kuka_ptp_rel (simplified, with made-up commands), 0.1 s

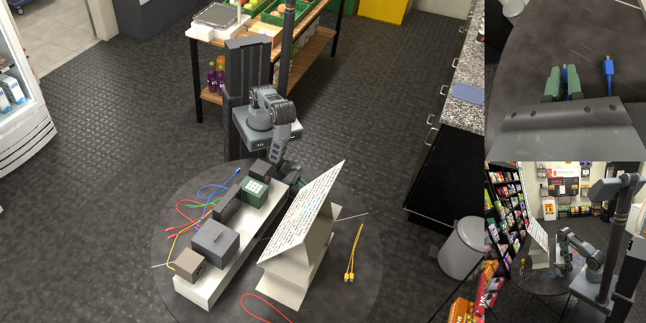R joints 5 60 132 137 68 -9, 433 88 36, 64 58 -50, 67 -74 -1, 12. Torso joints 520. Base. Camera 1545 -642 1535, -66 24 -72, 33 94 1

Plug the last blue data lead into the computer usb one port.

PTP_REL {A1 0.18, A2 -2.80, A3 1.50, A4 -0.54, A5 -0.96, A6 0.96}
GRIP(0.0)
